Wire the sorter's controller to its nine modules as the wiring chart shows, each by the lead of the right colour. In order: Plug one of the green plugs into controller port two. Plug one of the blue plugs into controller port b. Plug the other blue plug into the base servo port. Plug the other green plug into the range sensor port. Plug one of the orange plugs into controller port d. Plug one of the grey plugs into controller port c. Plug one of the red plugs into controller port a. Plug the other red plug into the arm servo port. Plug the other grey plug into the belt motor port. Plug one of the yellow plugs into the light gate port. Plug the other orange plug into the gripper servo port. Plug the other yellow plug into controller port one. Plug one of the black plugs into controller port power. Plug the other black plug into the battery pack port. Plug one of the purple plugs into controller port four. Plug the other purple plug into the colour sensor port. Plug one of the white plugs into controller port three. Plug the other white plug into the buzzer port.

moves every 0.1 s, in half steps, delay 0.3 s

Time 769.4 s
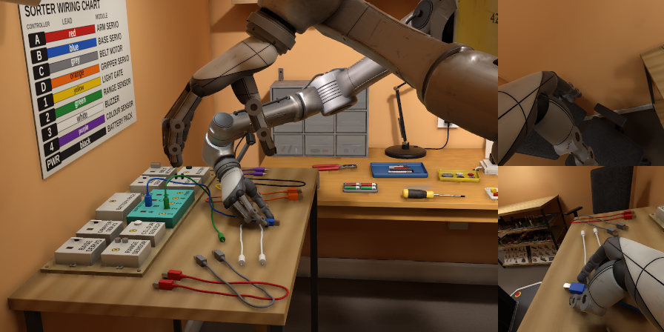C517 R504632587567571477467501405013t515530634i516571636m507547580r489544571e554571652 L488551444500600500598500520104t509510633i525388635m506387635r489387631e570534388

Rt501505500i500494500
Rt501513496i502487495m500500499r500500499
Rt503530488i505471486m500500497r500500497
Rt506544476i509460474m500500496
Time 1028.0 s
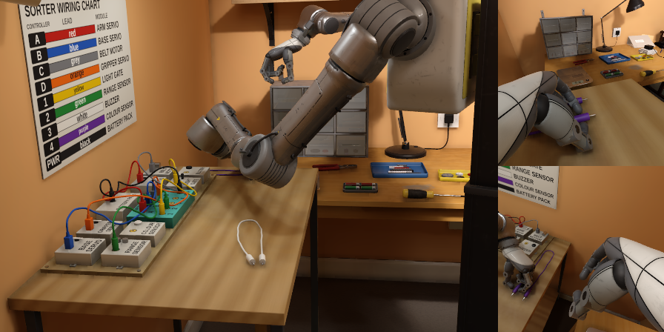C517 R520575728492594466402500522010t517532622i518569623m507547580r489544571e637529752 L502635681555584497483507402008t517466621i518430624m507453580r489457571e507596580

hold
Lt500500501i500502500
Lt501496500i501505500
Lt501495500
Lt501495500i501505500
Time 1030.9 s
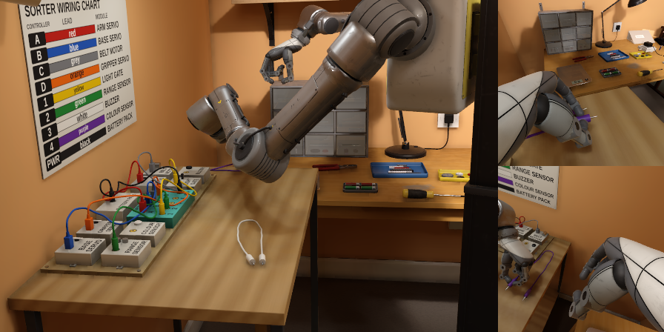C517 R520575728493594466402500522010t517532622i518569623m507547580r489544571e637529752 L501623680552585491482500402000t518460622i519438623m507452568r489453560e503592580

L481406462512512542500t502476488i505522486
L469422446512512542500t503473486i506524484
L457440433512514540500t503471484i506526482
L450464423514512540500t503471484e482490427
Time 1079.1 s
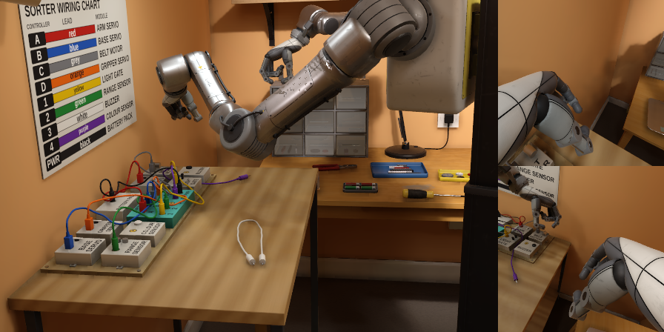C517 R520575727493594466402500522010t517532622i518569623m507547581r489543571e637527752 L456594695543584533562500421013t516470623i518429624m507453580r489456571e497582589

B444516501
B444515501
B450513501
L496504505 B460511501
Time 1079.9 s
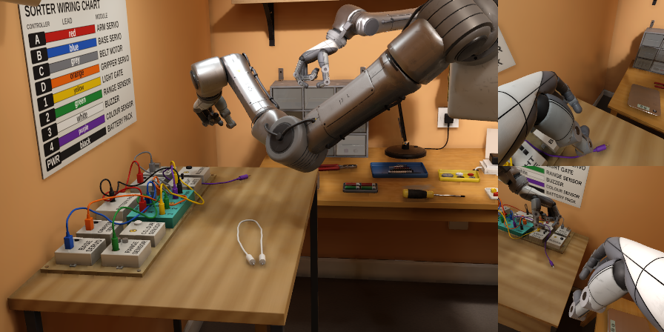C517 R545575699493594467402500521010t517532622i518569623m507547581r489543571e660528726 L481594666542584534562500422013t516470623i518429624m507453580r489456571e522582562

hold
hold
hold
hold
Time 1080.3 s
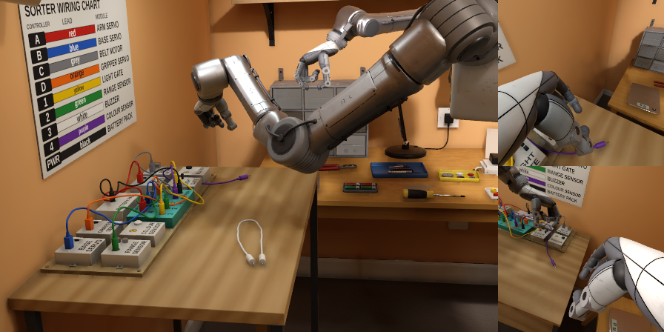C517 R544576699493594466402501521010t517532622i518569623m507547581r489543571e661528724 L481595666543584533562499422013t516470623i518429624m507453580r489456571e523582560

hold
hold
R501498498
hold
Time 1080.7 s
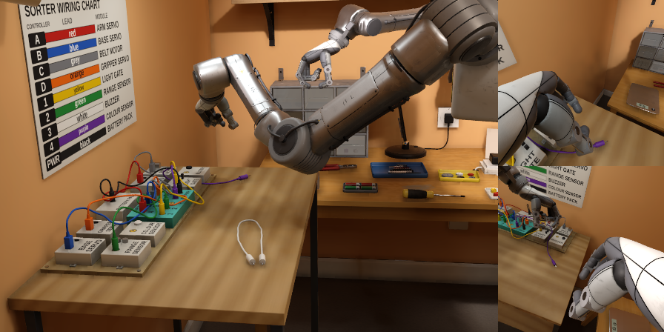C517 R545575698493594467402500521010t517532622i518569623m507547581r489543571e662527724 L482594665542584534562500422013t516470623i518429624m507453580r489456571e523582560

L499518496
R501498496 L497548497
L496574499
L494586498e506512489
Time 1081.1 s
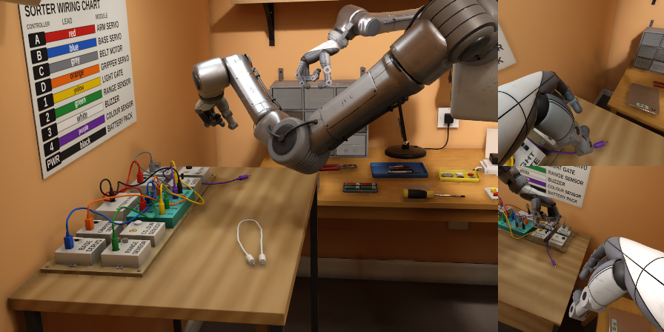C517 R545575698493594467402500521010t517532622i518569623m507547581r489543571e662527724 L482594665543584534562500422013t516470623i518429624m507453580r489456571e523582560

L493582496e498504487
L491568495e500502494
L495542496
hold
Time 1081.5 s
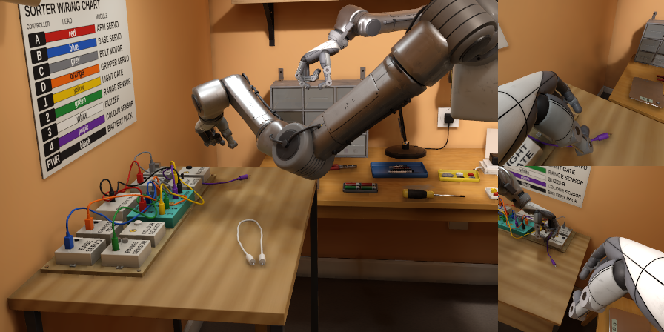C517 R545575698493594467402500521010t517532622i518569623m507547581r489543571e662528724 L480610666543584533562499422013t516470623i518429624m507453580r489456571e525585559

L501500498
hold
hold
L519498513502500501500
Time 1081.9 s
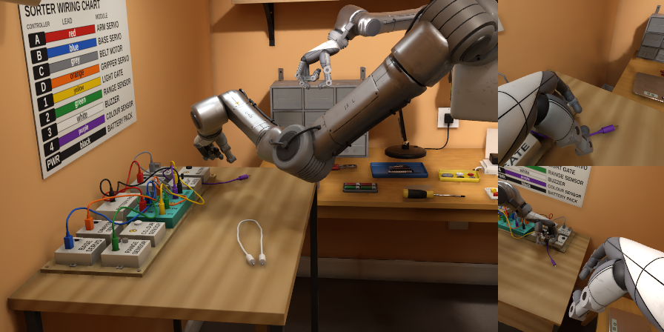C517 R545575698493594467402500521010t517532622i518569623m507547581r489543571e662528724 L479618665543584534562500422013t516470623i518429624m507453580r489456571e526586557

L544502533e506500513
L559520545e506500513
L557544544e506500513
L539562528e512504514
L516566509
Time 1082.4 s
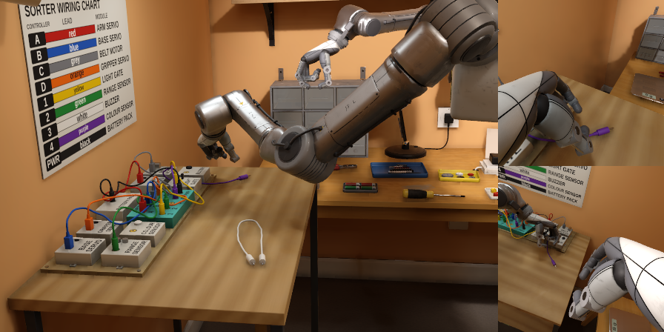C517 R545575698493594467402500521010t517532622i518569623m507547581r489543571e662528724 L483618669543584534562500422013t516470623i518429624m507453580r489456571e527586558

L501554496
L500540494
L499520496
L501508496
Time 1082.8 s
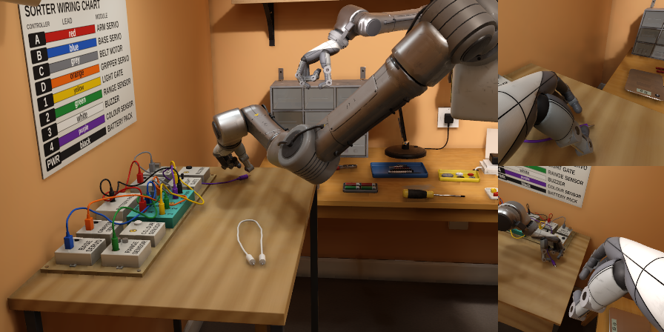C517 R545575698493594467402500521010t517532622i518569623m507547581r489543571e662528724 L491628675542584534562500422013t516470623i518429624m507453580r489456571e529587561

hold
hold
Lt500499500i500501500
Lt501496500i501505500
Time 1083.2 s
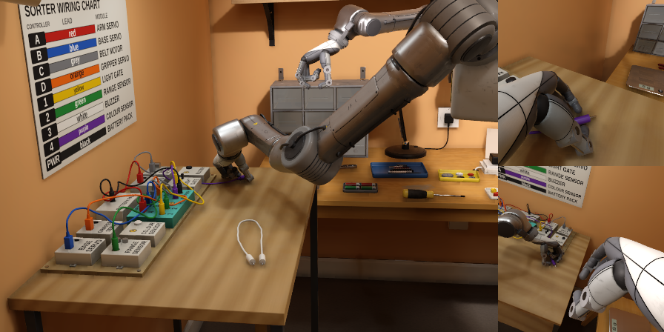C517 R545575698493594467402500521010t517532622i518569623m507547581r489543571e662528724 L491635675542584534562501422013t516470622i518429624m507453580r489456571e530588561

Lt501495500
Lt501495500i501505500
Lt501495500i501505500
Lt501496500i500505500
Lt501496500i500505500
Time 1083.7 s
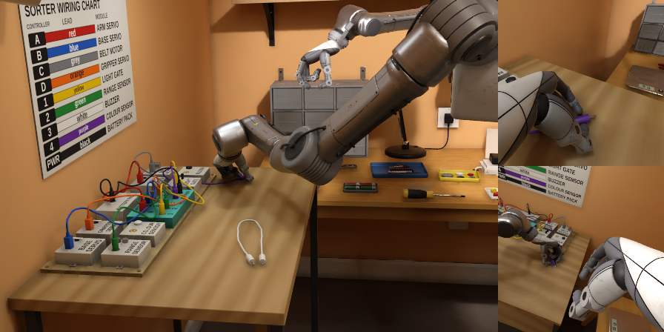C517 R545575698493594467402500521010t517532622i518569623m507547581r489543571e662528724 L491635675542584534562501422008t517467622i518432624m507453580r489456571e530588561

Lt500499500i500502499
Lt501487495i502513493m500500498r500500498
Lt503476489i505523485m500500496r500500497
Lt503471485i506527481r500500497
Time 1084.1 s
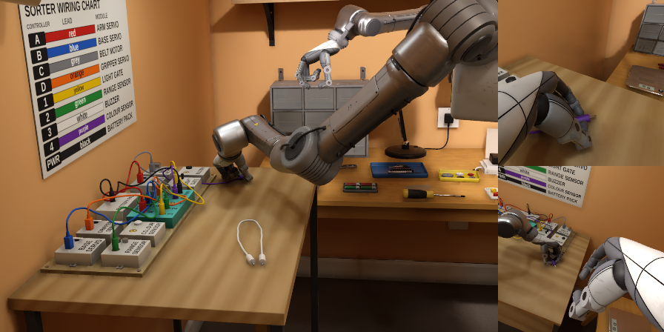C517 R545575698493594467402500521010t517532622i518569623m507547581r489543571e662528724 L491635675542584534562501422001t518462622i519437624m507453580r489456571e530588561

L501492498t502477490i505521487m500500496r500500497
L501484498t501482493i503517491m500500497r500500497
L501470498t500487495i502512494m500500497r500500497
L501460496t501487495i502512494m500500497r500499497
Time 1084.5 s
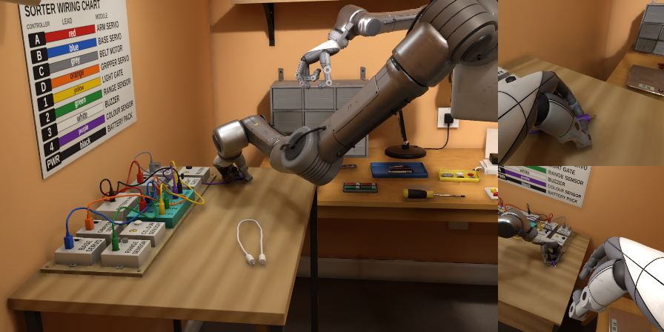C517 R545575698493594467402500521010t517532622i518569623m507547581r489543571e662528724 L491635675542584534562500422000t518460621i519439622m507453577r489456569e530588561

L501458496t501487495m500500497r500499497
L501462498t501487495m500500497r500499497
L501472498t501487495m500500497r500499497
Lt501487495m500499497
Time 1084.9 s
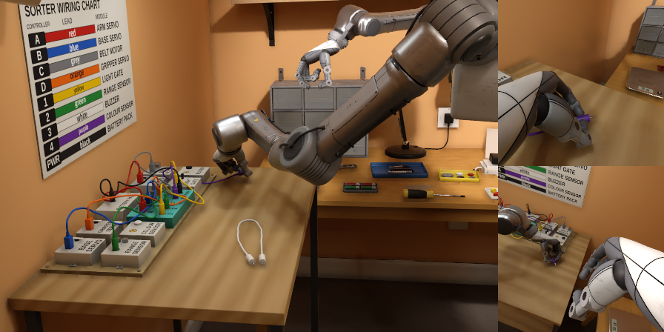C517 R545575698493594466402500521010t517532622i518569623m507547581r489543571e662528724 L491630675542584534562501422000t518461622i519438623m507453573r489456565e529588560

Lt501487495r500499498
Lt501487495r500499499
L501496498t501487495m500499499
L499478497499504504500t501487495
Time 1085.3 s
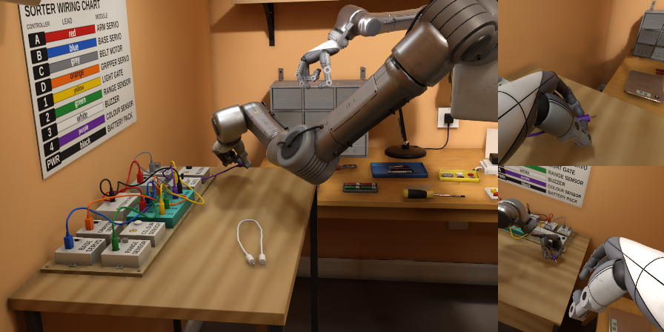C517 R545575698493594467402500521010t517532622i518569623m507547581r489543571e662528724 L491625675542584534562500422000t518461622i519438623m507453569r489454561e528587560

L494452498492510510500t501487495
L484422497488516517500t501487495
L477400494487520521500t501485494i502515493
L463394492486522523500t501482492i503517490
L447400487486524525500t502479490i505520488
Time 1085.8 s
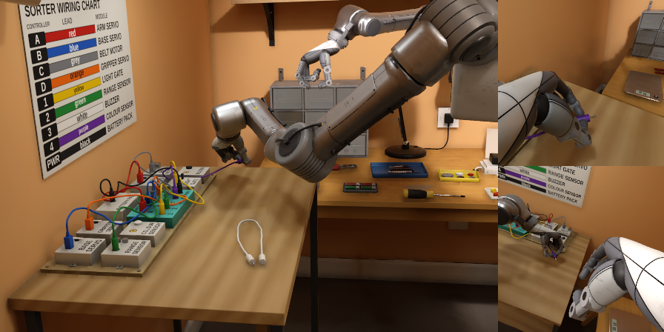C517 R545575698493594467402500521010t517532622i518569623m507547581r489543571e662528724 L490621675541586531560501420000t518461622i520438623m507451568r489454560e526585560

L430416483487524527500t502477489i505522486
L416432479489524528500t501482493i503517491m500500499r500499499
L407450474489524528500t501486494i503513493
L404462466489524528500t501483493i502516492
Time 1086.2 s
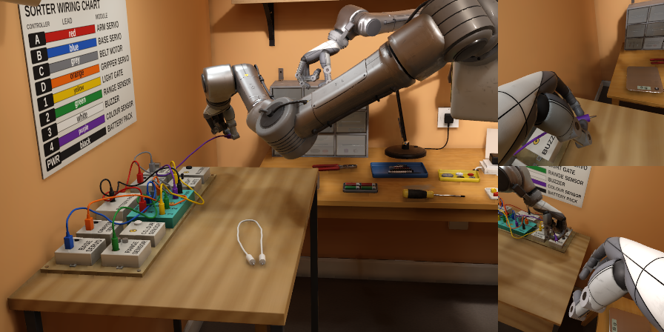C517 R545575698493594467402500521010t517532622i518569623m507547581r489543571e662528724 L482602673529594517547501412000t518460622i519439623m507451568r489454560e516571563

L405472456491524529500t502480491i501519489m500500501r500501500
L407478449495524530500t502477489i501521487r500501501
L411484437496524530500t503474486i501523484
L419492427496522530500t504471484i505525482
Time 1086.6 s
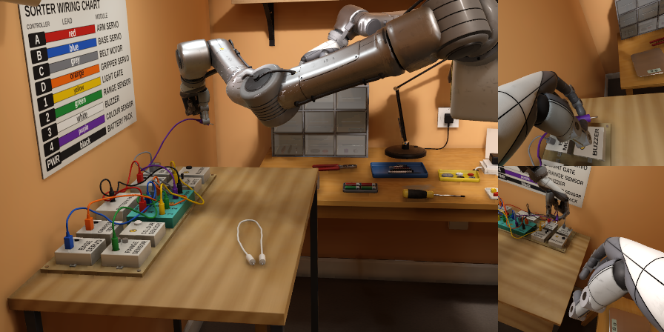C517 R545575698493594467402500521010t517532622i518569623m507547581r489543571e662528724 L463591668512599505531501405000t518460622i523439623m507451567r489453559e509554567

L429498414496522530500t504471484i506526482
L442502406498522531500t503471485i505525483
L456502395500524532500t502476488i504521487m500500499r500499499e479522405
L469504389501524530500t502481491i503517491e483524389
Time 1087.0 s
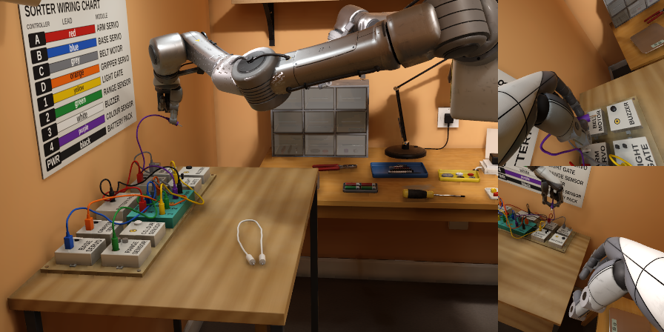C517 R545575698493594467402500521010t517532622i518569623m507547581r489543571e662527724 L443588656492600501513503401000t518460622i519439623m507451568r489454560e505547564

L481504384501524528500t502479490i503519489
L490504383503522528500t503475487i504522486
L497506381505522529500t503473486i504524484m500500501r500501501
L501508380506524527500t503471484i505526482
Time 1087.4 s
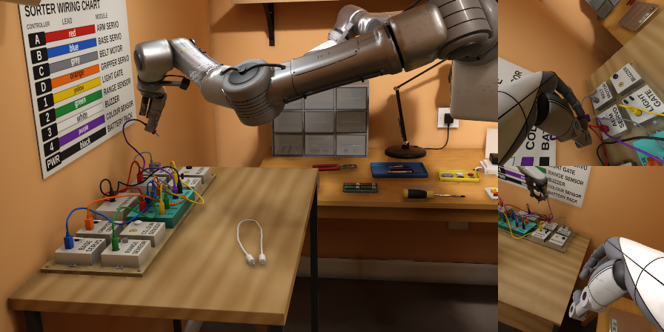C517 R545575698493594466402500521010t517532622i518569623m507547581r489543571e662527724 L432589636470595504496503400000t518460622i520439623m507451567r489453560e501551543

L504510379508524526500t504471484
L504512379508524526500t504471484
L506516380510522526500t504471484
L506518380512522527500t503471484
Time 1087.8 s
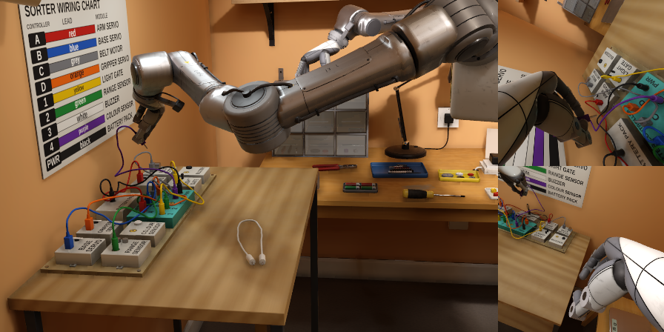C517 R545575698493594466402500521010t517532622i518569623m507547581r489543571e662527724 L430590613452587513479503402000t518460622i519439623m507451567r489453560e502558516

L505526382513524525500t503471484
L504536384513524525500t503471484
L504554396513520523500t503471484
L504574411513518519500t503471484
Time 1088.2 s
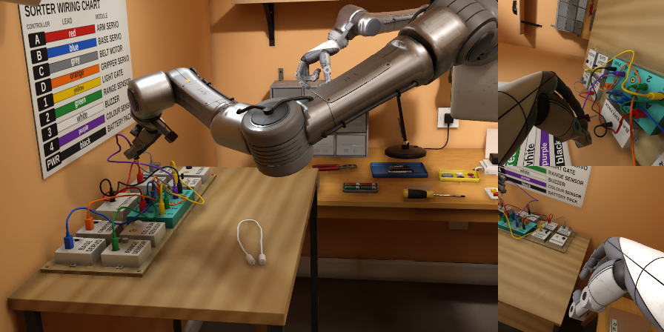C517 R545575698493594466402500521010t517532622i518569623m507547581r489543571e662527724 L430592592441576525465504407000t518460622i519439623m507451568r489454560e511560491

L503584438510514514500t503471484
L504584463507510511500t503471484i505525483
L502570482506508508500t503474486i505523485
L501552490504506506500t502479490i504520488m500500499r500499499
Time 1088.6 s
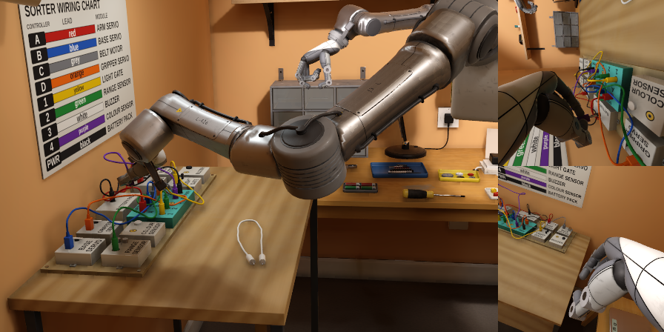C517 R545575698493594467402500521010t517532622i518569623m507547581r489543571e662528724 L431602568433560543448504414000t518460622i519439623m507451568r489454560e522566477

L502530494t502484494i503515492m500499498r500499498
Lt501486495i502513494m500500499r500499499
Lt501486494
Lt502485494i503514493r500500501
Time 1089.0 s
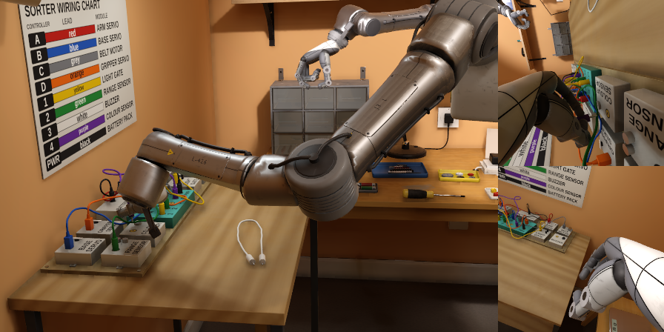C517 R545575698493594467402500521010t517532622i518569623m507547581r489543571e662528724 L431616563433554551443505418000t518460622i519439623m507451568r489453560e526576481

Lt502485494m500500501r500501501
Lt502485494
Lt501485494
L504496501t502485494
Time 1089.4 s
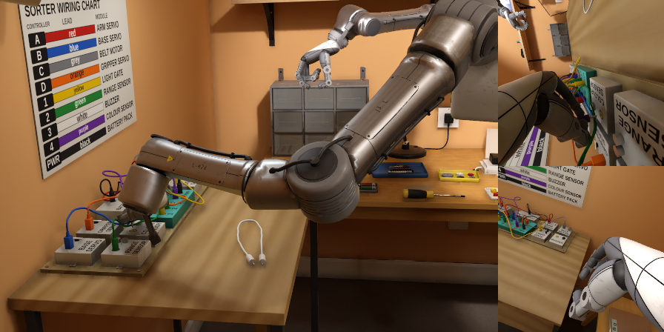C517 R545575698493594467402500521010t517532622i518569623m507547581r489543571e662528724 L431618563433554551442505418000t518461622i519439624m507451567r489452559e526576481

Lt501485494
Lt502485494
Lt502485493
Lt502485493i501514492
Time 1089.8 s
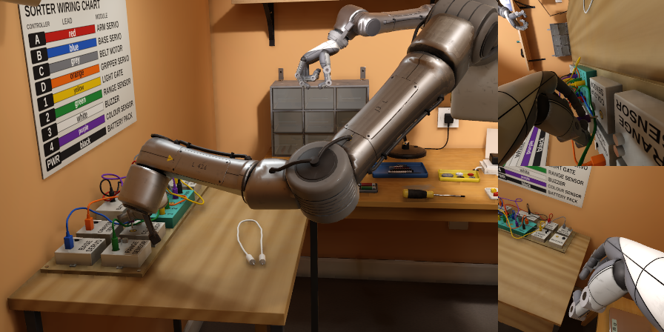C517 R545575698493594467402500521010t517532622i518569623m507547581r489543571e662528724 L431618563433554551443505418000t518461623i521439624m507451567r489453560e526576481

L503494499t502485493
L504478499t502485494
L509466497t502485494i496513493
L522468490t502485493
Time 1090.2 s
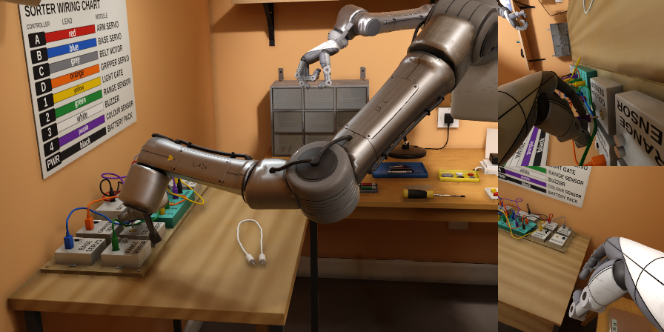C517 R545575698493594467402500521010t517532622i518569623m507547581r489543571e662528724 L431618563433554551443505418000t518461623i525440624m507451567r489453560e526576481

L530482485t502484493
L533502483t502484493i498514492e519498475
L528520486t502483493i499515492
L520530492t502485493
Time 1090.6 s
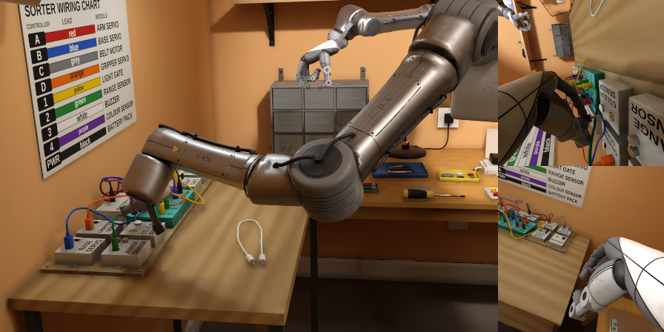C517 R545575698493594467402500521010t517532622i518569623m507547581r489543571e662528724 L434613562433554550443505418000t518460623i524440624m507451567r489453560e527574477

L512528495t502484493
L505516497t502484493i503515492
Lt502484493
Lt502484493
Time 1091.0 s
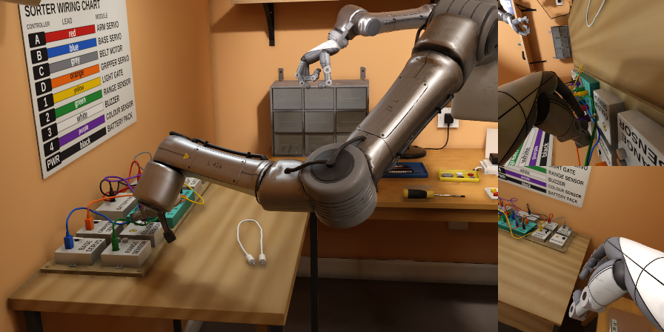C517 R545575698493594467402500521010t517532622i518569623m507547581r489543571e662528724 L438617560433554551443505418000t518461623i519440624m507451567r489453560e531575473

Lt502484493
L502492501t502484493
L500478500t502484493
L498462499t502484493
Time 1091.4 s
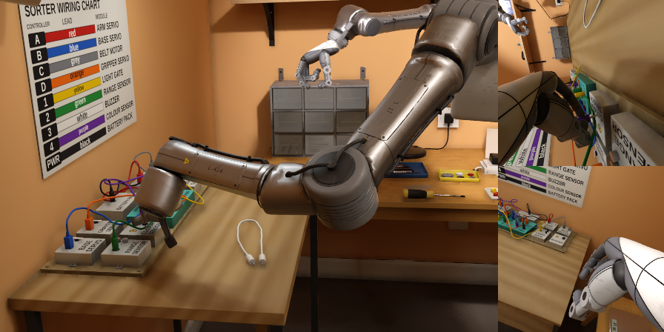C517 R545575698493594467402500521010t517532622i518569623m507547581r489543571e662528724 L439619559433554551443505418000t518461623i520440624m507451567r489453560e532576474

L496452499t502484493
L498450499t502484493
L500456500t502484493
L502464501t502484493e492480493
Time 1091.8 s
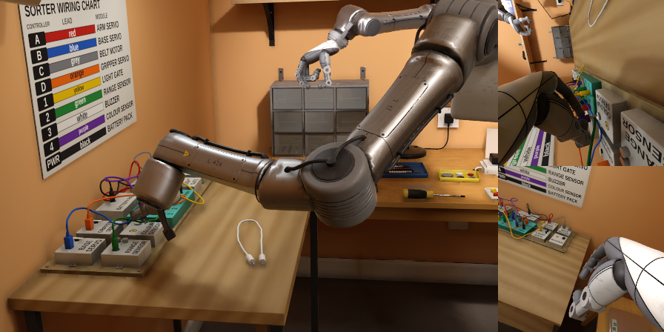C517 R545575698493594467402500521010t517532622i518569623m507547581r489543571e662528724 L438614559433554551443505418000t518461623i520440624m507451567r489453560e531575473

L502480501t502484493
Lt502484493
Lt502484493
Lt502484493
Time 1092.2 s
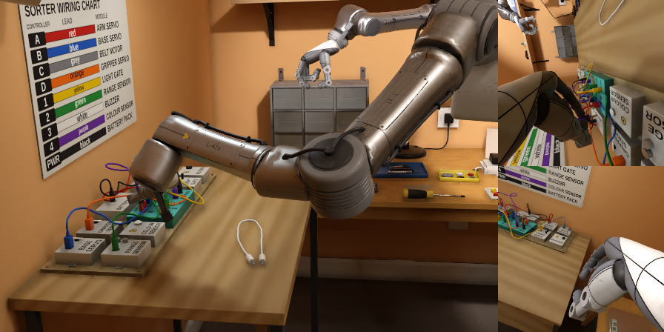C517 R545575698493594467402500521010t517532622i518569623m507547581r489543571e662528724 L438606560433554551443505418000t518461623i520440624m507451567r489453560e530570470

Lt502484493
Lt502484493
L504504499501500503500t502484493
L506518500503500505500t502484493
L508532501502500507500t502484493
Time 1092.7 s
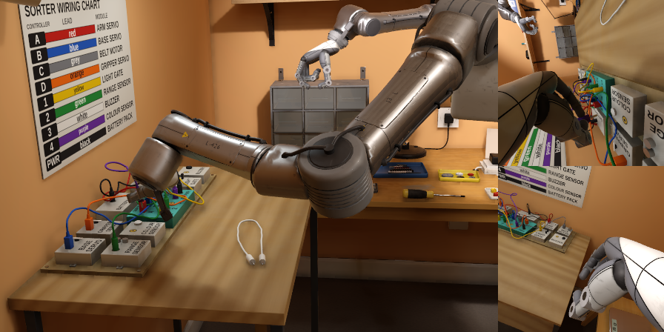C517 R545575698493594467402500521010t517532622i518569623m507547581r489543571e662528724 L437606560433554551443505418000t518461623i520440624m507451567r489453560e530570470

L506538500502500507500t502484493
L504538501t502484493
L497534503501500503500t502484493
L487528506t502484493
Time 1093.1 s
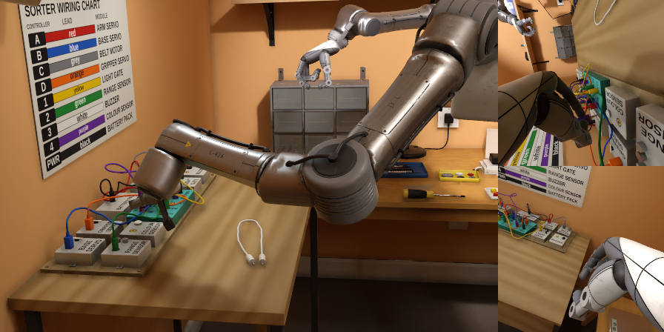C517 R545575698493594467402500521010t517532622i518569623m507547581r489543571e662528724 L438610560431551551442504418000t518461623i520440624m507451567r489453560e532573471

L477518512t502484493
L470508513t502484493
L472502514t502484493
L478500510t502484493
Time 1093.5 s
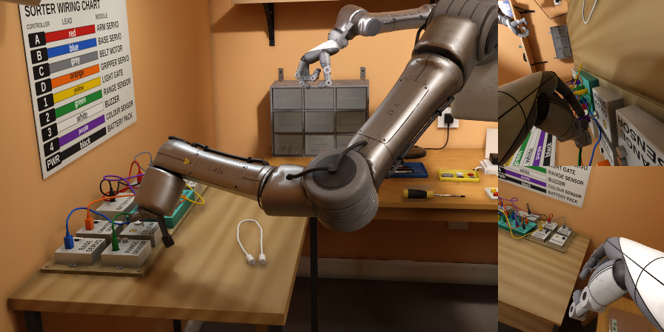C517 R545575698493594467402500521010t517532622i518569623m507547581r489543571e662528724 L437617560430549552442504419000t518461623i520440624m507451567r489453560e532578475

L490498505t502484493
Lt502484493
Lt502484493
Lt502484493
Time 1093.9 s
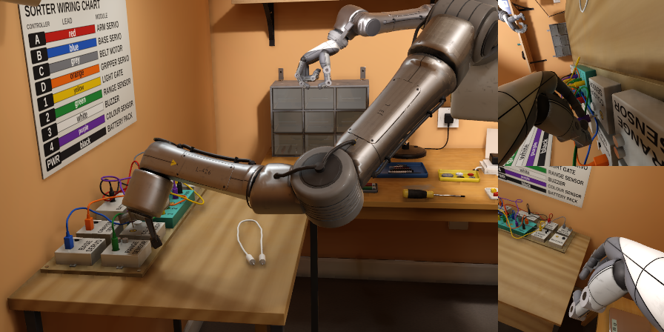C517 R545575698493594467402500521010t517532622i518569623m507547581r489543571e662527724 L431618563430549552442504419000t518461623i520440624m507451567r489453560e528578481

Lt502484493
L501500496503500503500t502484493
L501502496503500505500t502484493
L503504497t502484493
L503504499t502484493
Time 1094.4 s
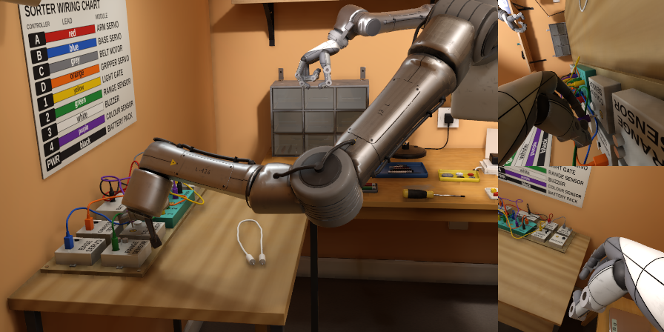C517 R545575698493594467402500521010t517532622i518569623m507547581r489543571e662527724 L431618563430549552442504418000t518461623i520440624m507451567r489453560e528578482

L504508499502500501500t502484493
L504508499t502484493
L503504497t502484493
Lt502484493e494494500
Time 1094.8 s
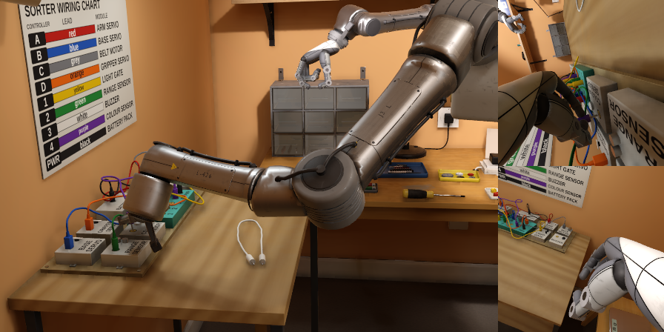C517 R545575698493594467402500521010t517532622i518569623m507547581r489543571e662527724 L431619563429547552442503419000t518461623i520440624m507451567r489453560e529580482

Lt502484493
Lt502484493
Lt502484493
L503500499t502484493
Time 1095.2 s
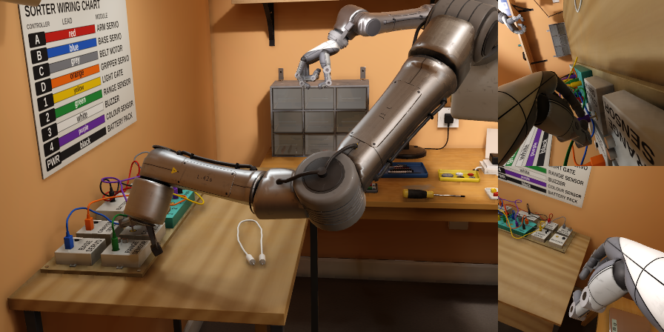C517 R545575698493594467402500521010t517532622i518569623m507547581r489543571e662528724 L431620563429547553442504419000t518461623i520440624m507451567r489453560e529580482

L505502497501500504500t502484493
L508504496502500507500t502483493i502516491
L506506496t502480491i503519489
L503510497t503477489i503522486
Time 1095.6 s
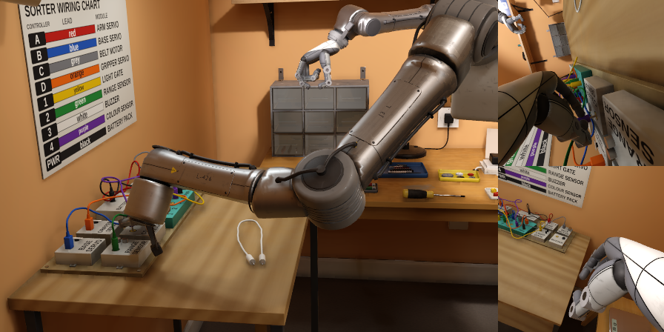C517 R545575698493594467402500521010t517532622i518569623m507547581r489543571e662528724 L431620563429547553442504419000t518461623i520440624m507451567r489453560e529580482

L501518498t503474487i502525483
L500524500t504471484i505527481
L497524501t504468482i506529478
L499524502t504468482
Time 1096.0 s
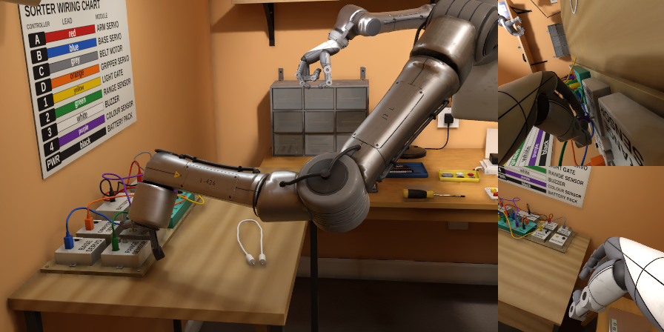C517 R545575698493594467402500521010t517532622i518569623m507547581r489543571e662528724 L432622562428544553442503419000t518461623i519440624m507451567r489453560e530581482

Lt504468483
Lt504468483i506529479
Lt504468483
Lt504468483
